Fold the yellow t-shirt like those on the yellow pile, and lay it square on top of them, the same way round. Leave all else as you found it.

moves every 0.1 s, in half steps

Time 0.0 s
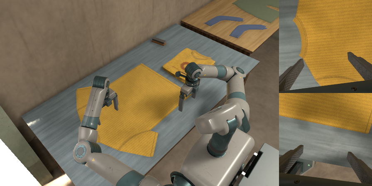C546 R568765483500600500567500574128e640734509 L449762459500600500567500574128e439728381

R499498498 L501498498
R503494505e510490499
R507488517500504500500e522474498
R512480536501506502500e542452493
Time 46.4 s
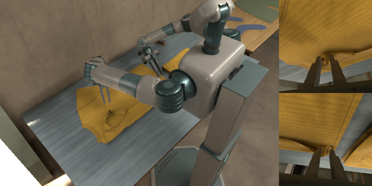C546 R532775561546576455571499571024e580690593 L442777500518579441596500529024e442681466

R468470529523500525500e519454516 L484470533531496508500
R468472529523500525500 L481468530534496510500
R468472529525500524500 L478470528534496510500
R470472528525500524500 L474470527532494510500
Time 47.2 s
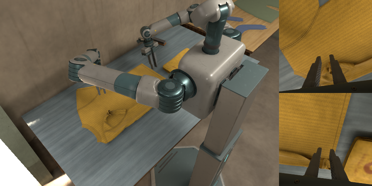C546 R521766572520596481571499571024e589677598 L433767511509596475594500535024e431664450

R471470524525500524500 L472470526530494511500
R475474521523500523500 L471470524530494511500
R478474518520500522500 L475474521527496509500
R483478515517500518500 L479478516523496508500
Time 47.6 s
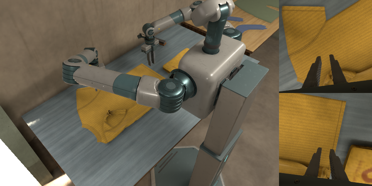C546 R517762576506600494571499571024e593673599 L428762515503600492593500538024e428660442

R487484512512500513500 L485482512516498506500
R491490506 L491488506509498504500
R497494503503500503500
hold
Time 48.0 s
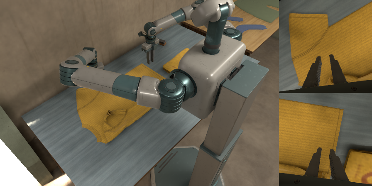C546 R515760578501600500571500570024e594672600 L426760517500600500592500539024e427659438

R501498498
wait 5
R501498496
hold
hold
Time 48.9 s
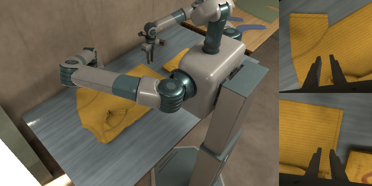C546 R515760577500600500571500570024e594672600 L426760517500600500592500539024e427659438

hold
R510502491500502500516 L509502487500502500540
R520506480500504500500 L518506475500504500540
R535512466500508500500 L530512457500506500539
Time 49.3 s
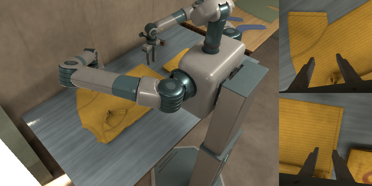C546 R516760576500600500572500569040e595673600 L428761515500600500593500538064e426659437

R546516455500510500500 L542518446502510499500e491498465
R556520446500512500500e527514501 L551522433502512499500e491500457
R563524440500514500500e529516501 L557524427500512500500
R564522438500516500500e527514499 L560524422500512500500
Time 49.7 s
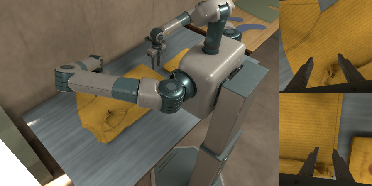C546 R526764566500600500577500564040e600675600 L436765504500600500595500531070e424658429

R565526433500516500500e527522499 L562528420500514500500
R565524433500514500500 L562528420500514500500
R565524433500514500500 L558526423499514498500
R566524435500514500500 L561526424499514498500
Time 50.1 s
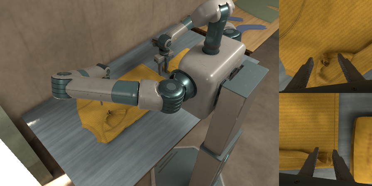C546 R537769555500600501583500556040e605679600 L447770490500600501597500523070e422660421

R566524437498516501500 L559526427499514498500
R563522440498514499500 L558526429500512500500e497514472
R557520442498514499500 L552524437500510500500
R545518451500510500500 L542518448500508500500
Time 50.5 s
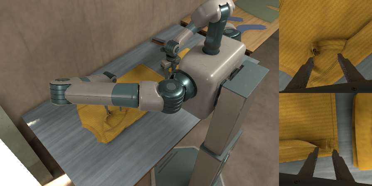C546 R548773545500600500587500549040e610684599 L456774478500600501599500516070e422662415

R534516462500508500500 L531514459499508498500
R519508478 L518508475
R510504489
hold
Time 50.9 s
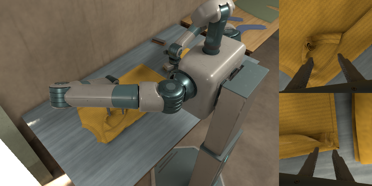C546 R551775541500600500588500547040e611688598 L459776474500600501599500513070e422664412

L501498498
hold
R501498498500500500474 L501498498501498502460
R505502495500498500500 L499504496501496502460
R508508492500494500500 L496510493500492500460e502524491
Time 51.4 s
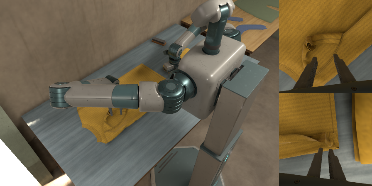C546 R551775541500600500588500547014e611688598 L459776474500600501599500514032e422664412

R512518491500490500500 L490518494498488501482e499536482
R514526490500486500500e499508498 L486524495498484501500e502540483
R514532492500484500500 L485534500500480500500e503538495
R513538495500482500500 L485538504501476502500
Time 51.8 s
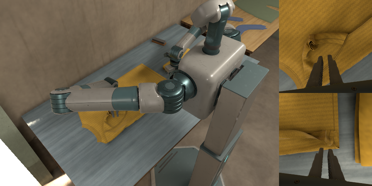C546 R553779540500600500585500553014e611689598 L457780474500600500597500523014e422670409

R508540500500482500500 L486540508501476502500
R503540505500482500500 L487536512501478502500
R498532509500486500500 L487530514500482500500
R496526507500490500500 L489522513500486500500
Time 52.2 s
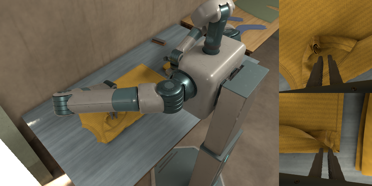C546 R554786541500600500579500562014e611692597 L454787475500600499593501536014e422675411

R488514511 L488512518
R484506517 L487504522
R479500524 L484500525
R478500526 L484496527
